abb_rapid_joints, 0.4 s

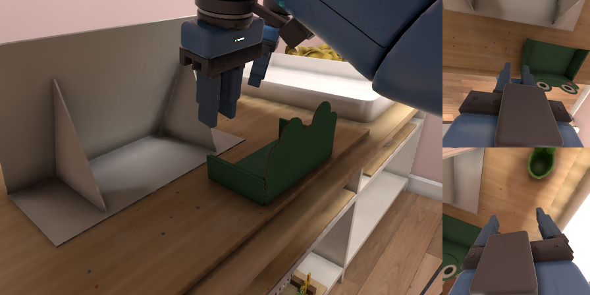R joints 27 11 94 12 -95 -33, 510 -380 111, 24 12 -96, 16 -98 -8, 82. L joints -29 7 110 1 -105 8, 451 2 170, 17 -12 -98, -38 -92 4, 26. Torso joints 746. Base. Camera 277 388 333, 36 -81 -46, -92 -38 -4
T_ROB_R: MoveAbsJ [26.9,11.0,93.6,12.5,-95.1,-33.4], vmax, fine, tool0;
T_ROB_R: g_MoveTo 82.2;
T_ROB_L: MoveAbsJ [-29.4,7.2,110.2,1.1,-105.3,7.7], vmax, fine, tool0;
T_ROB_L: g_MoveTo 26.0;
Set_torso [746.4];
Set_base [0.0,0.0,0.0];

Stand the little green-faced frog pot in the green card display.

T_ROB_R: MoveAbsJ [30.7,22.9,72.2,19.1,-82.2,-54.0], vmax, fine, tool0;
T_ROB_L: MoveAbsJ [-29.5,7.2,110.2,1.0,-105.3,7.8], vmax, fine, tool0;
Set_base [-0.2,0.1,0.0];
